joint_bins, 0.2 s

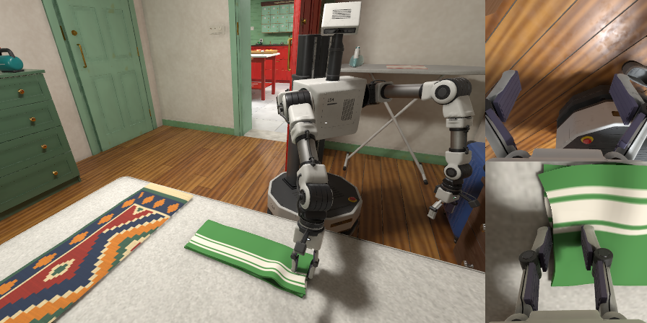R joints 109 24 55 -19 -43 35, 690 -520 538, 13 -16 -98, -71 -70 2, 34. L joints 107 0 90 0 -17 0, 563 249 407, 0 0 -100, 0 -100 0, 96. Torso joints 325. Camera 1101 -827 1122, -85 29 -45, 33 94 -3

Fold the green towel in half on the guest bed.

139 145 147 168 152 80 81 128 128 128 128 128 128 255 128
